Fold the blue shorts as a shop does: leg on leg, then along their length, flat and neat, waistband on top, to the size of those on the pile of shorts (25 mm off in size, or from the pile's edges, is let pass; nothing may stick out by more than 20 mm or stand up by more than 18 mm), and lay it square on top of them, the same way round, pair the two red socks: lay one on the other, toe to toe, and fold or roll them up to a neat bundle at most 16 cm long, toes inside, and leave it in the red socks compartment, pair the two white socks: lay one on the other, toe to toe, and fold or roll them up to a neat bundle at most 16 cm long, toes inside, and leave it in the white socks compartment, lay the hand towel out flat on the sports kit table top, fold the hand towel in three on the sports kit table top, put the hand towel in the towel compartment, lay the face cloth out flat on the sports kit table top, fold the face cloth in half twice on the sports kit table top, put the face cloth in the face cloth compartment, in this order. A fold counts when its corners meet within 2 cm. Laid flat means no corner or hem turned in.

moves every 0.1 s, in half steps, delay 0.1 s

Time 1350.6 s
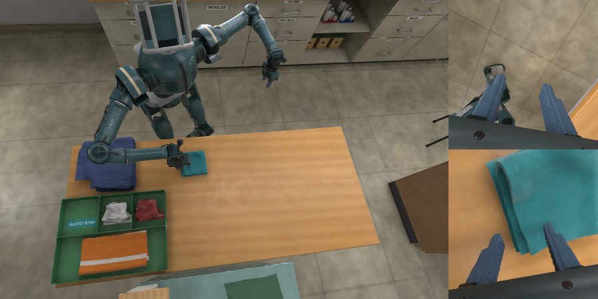C567 R471819354513599501598487512051e393743341 L585789475501600499535499406044e555736545

R512484487499500510500
R516486488500500508500
R519488485498500506500
R520490481498500506500
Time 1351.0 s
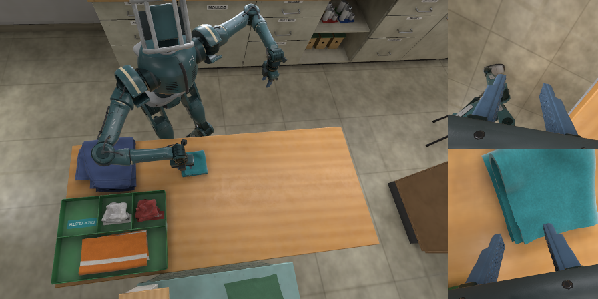C567 R474816351506600501599494512051e399742339 L585789475501600499535499406044e555736545

R521492479498500508500e535488494
R523494478500500508500
R520496481
R515498486499500502500
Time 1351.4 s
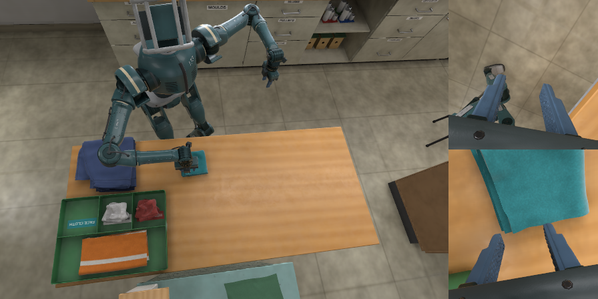C567 R478814347501600500599499512051e406740338 L585789475501600499535499406044e555736545

R507500492
hold
hold
R496502501500500500473
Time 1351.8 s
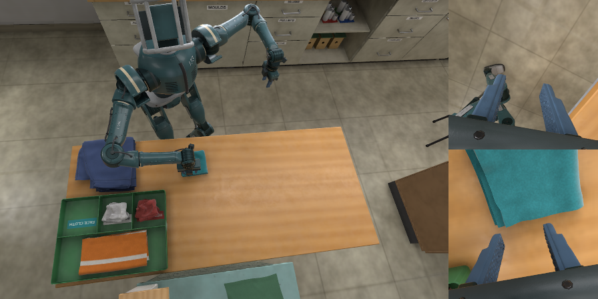C567 R480814345500600500599500512051e408740338 L585789475501600499535499406044e555736545

R489506501
R486510504
R484514506501500498500
R484516506
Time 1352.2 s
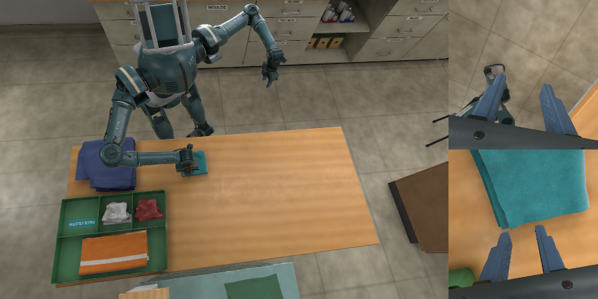C567 R478815345500600500599500512031e406740338 L585789475501600499535499406044e555736545

R484516504501500498500
R487516502501498496500
R487518502
R490520505501500498500
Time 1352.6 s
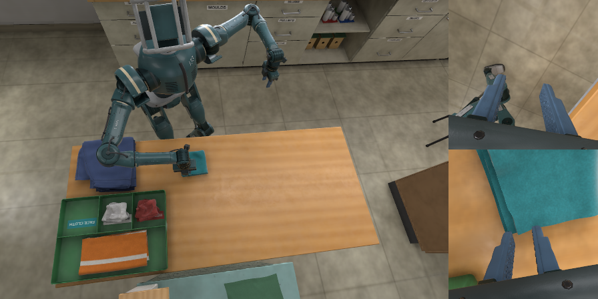C567 R475819346502600500599498513024e403742339 L585789475501600499535499406044e555736545

R494520505499500498500
R495520503499500498500
R496520501501500498500
R498520499501500498500
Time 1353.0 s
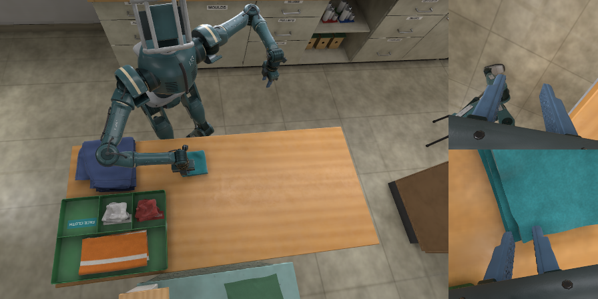C567 R474823347504600500599496513024e401744339 L585789475501600499535499406044e555736545

R501520498
R502516501
R502510501
R502506501
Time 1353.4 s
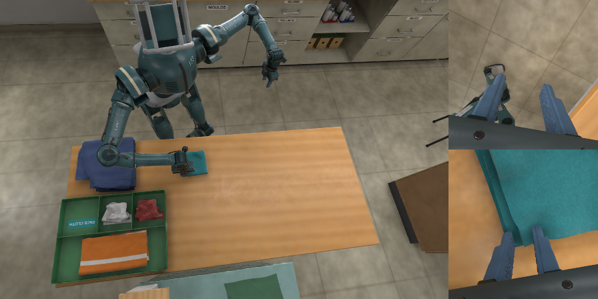C567 R474827347505600500599495513024e401745339 L585789475501600499535499406044e555736545

hold
hold
hold
R502500501501500498490
R504500501501502498490
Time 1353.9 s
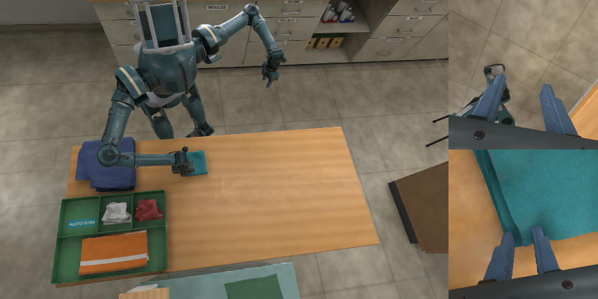C567 R474827347505600500599495513023e401746339 L585789475501600499535499406044e555736545

R504500501501502498491
R502500499501500498493
R504498501501500498493
hold
